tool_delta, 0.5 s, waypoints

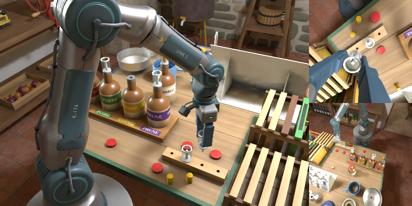R 130 663 677, 1 100 0, -17 0 99, 35. Base. Camera 829, -3 61 79, 100 4 0

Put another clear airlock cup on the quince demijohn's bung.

R636619439499502472490 B500500500
